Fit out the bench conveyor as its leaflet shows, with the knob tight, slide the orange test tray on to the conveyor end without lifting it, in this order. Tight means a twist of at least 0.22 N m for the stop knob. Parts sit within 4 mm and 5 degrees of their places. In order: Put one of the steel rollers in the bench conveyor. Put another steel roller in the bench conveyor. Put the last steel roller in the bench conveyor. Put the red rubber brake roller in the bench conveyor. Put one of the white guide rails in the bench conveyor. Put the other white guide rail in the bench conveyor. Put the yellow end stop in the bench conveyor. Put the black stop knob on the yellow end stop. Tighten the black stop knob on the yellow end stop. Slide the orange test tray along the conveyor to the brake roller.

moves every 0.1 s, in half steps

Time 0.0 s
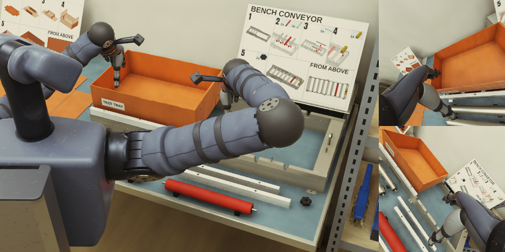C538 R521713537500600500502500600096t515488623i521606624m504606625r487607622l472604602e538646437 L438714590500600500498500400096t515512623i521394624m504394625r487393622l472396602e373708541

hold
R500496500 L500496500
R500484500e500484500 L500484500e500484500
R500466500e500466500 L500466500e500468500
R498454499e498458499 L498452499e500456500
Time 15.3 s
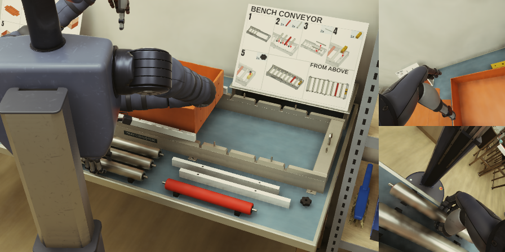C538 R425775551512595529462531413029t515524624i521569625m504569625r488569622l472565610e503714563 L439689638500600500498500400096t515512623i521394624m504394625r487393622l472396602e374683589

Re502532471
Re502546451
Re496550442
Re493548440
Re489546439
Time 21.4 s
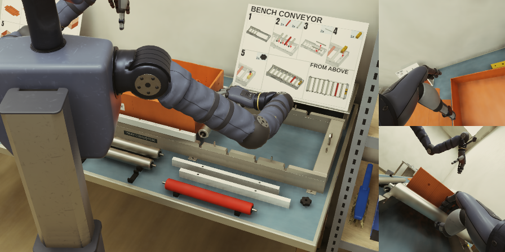C538 R519756597439574527432433529029t514524624i521568625m504568626r488568622l472565610e536713513 L439689638500600500498500400096t515512623i521394624m504394625r487393622l472396602e374683589

hold
Rt503543481i499478492r500492497
hold
hold
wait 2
R500498497
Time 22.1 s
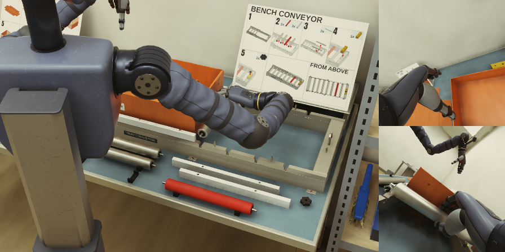C538 R519756597439574527432433529029t514524624i520568625m504568626r487567621l472565610e536713513 L439689638500600500498500400096t515512623i521394624m504394625r487393622l472396602e374683589

hold
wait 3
R498500499
R497502500
R496504499
R496504499
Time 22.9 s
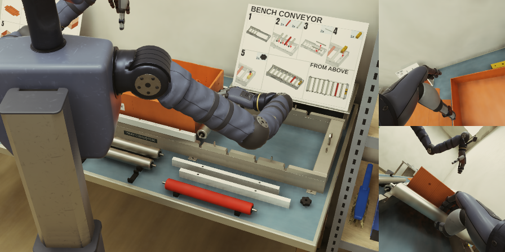C538 R519757597439574527432433529029t514524624i520568625m504568626r487567621l472565610e536713513 L439689638500600500498500400096t515512623i521394624m504394625r487393622l472396602e374683589

R496506499
R497506500
R497506500
R498504499501500498500
R498506499
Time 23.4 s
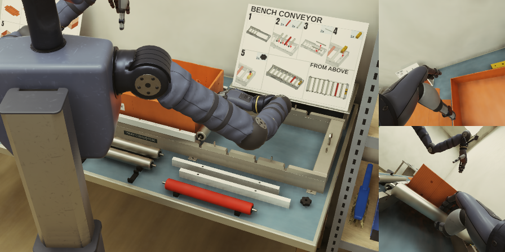C538 R518759597439574527432433529029t514524624i520568625m504568626r487567621l472565610e535714513 L439689638500600500498500400096t515512623i521394624m504394625r487393622l472396602e374683589

R498506499
R498506499
R500506500
R500506500
R500506500
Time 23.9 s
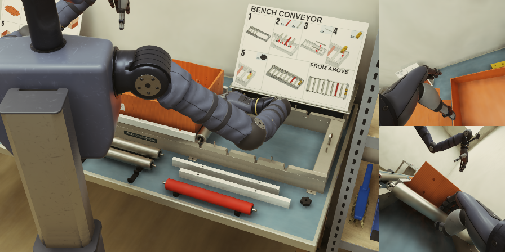C538 R518761597439574527432433529029t514524624i520568625m504568626r487567621l472565610e534715514 L439689638500600500498500400096t515512623i521394624m504394625r487393622l472396602e374683589

R500504500
R500504500t504543481i500477492r501494498
R500506497
R500506497
R501506498
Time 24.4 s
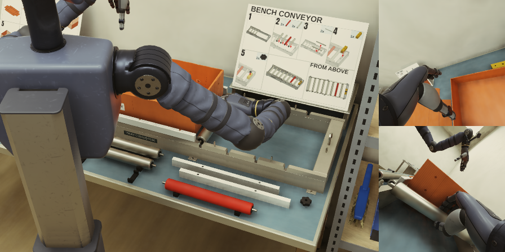C538 R518764597439574527432433529029t515524624i520568625m504568626r488567621l472565610e533716515 L439689638500600500498500400096t515512623i521394624m504394625r487393622l472396602e374683589

R500506500
R498506499
R498506499
R500506500
R501506498
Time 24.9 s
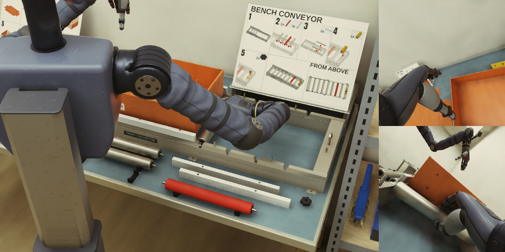C538 R518766597439574527432433529029t515524624i520568625m504568626r488567621l472565610e533717517 L439689638500600500498500400096t515512623i521394624m504394625r487393622l472396602e374683589

R501504498
R498504499
R500502500
R500502500
hold
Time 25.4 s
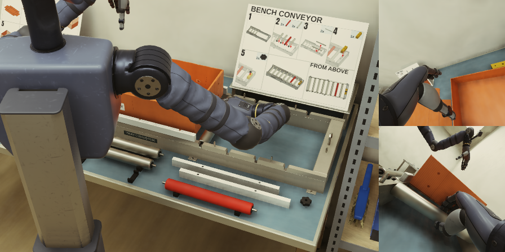C538 R518767597439574528431433529029t515524624i520568625m504568626r488568621l472565610e532717517 L439689638500600500498500400096t515512623i521394624m504394625r487393622l472396602e374683589

R500498500
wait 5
R498500499t503533488i500483495m500490497r500496499
Rt501512498i500494499m500497499r500499500
Rt500499500i500501500m500501500r500501500l500501500
Rt500498500i500502500m500502500r500502500l500503500
Rt500498500i500503500m500503500r500503500l500504500
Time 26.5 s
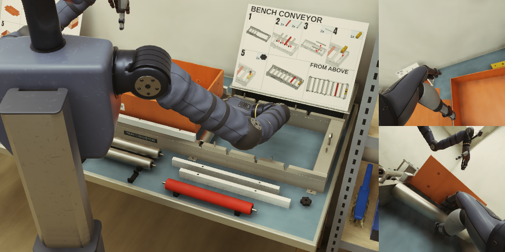C538 R518767597439574528432433529034t514521624i521570625m504570626r488569621l472567610e532717517 L439689638500600500498500400096t515512623i521394624m504394625r487393622l472396602e374683589

Rt500497500i500504500m500504500r500504500l500505500
Rt501496500i500505500m500504500r500504500l500508500
Rt501498500i500502500m500502500
Rt500501500
Rt500502500i500499500
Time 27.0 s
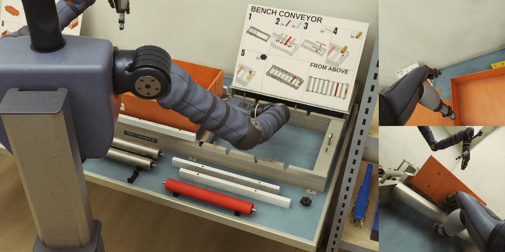C538 R518767597439574527432433529040t515519624i521574626m504574626r487574621l472576610e532717517 L439689638500600500498500400096t515512623i521394624m504394625r487393622l472396602e374683589

Rt500502500
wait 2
R504496498m500499499
R508490496
R515482494
R519478492
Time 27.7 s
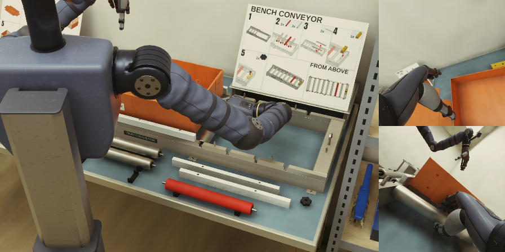C538 R520765596439574527432433529038t515520624i521574625m504573625r487574621l472576610e533716516 L439689638500600500498500400096t515512623i521394624m504394625r487393622l472396602e374683589

R519474492
R517476490
R510486493
R504494498
hold
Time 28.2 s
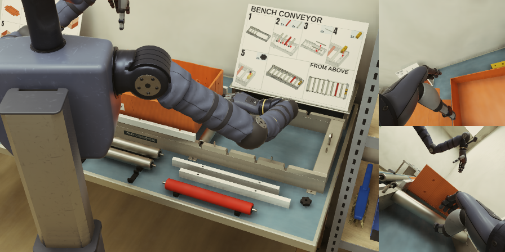C538 R523760594439574527431433529038t515520624i521574625m504573625r487574621l472576610e535714514 L439689638500600500498500400096t515512623i521394624m504394625r487393622l472396602e374683589

hold
hold
hold
R504492498t500496500i500504500m500505500r500504500l500504500
R512484494
R520472490
